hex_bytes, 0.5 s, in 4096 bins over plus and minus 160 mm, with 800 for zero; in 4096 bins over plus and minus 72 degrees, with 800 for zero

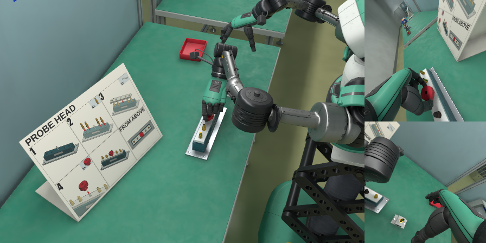R 207 816 1193, 0 100 0, -92 0 40, 96, tips 15 -12 123, 21 106 124, 4 106 125, -13 107 122, -28 104 102. L 93 946 967, -2 100 1, 32 0 95, 23, tips 14 -21 125, 15 -72 125, 7 -45 63, -11 -43 56, -22 -42 51. Base. Camera 1036, 0 71 70, 100 0 0

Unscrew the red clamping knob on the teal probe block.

800800800800800800000800800800800800800800800800800800800800800800800800800800800800B5980882C8027FE7CF80380080685A7FE81E85980681683C800800800
